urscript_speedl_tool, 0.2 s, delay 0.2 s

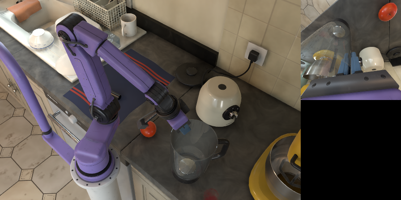R 90 765 536, 39 91 14, -47 7 88, 10. Camera 971, -2 76 65, 100 2 0

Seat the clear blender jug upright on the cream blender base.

speedl(in_tool([-0.180, 0.062, -0.126, 0.00, 0.00, 0.00]), a=5)
rq_move(255)
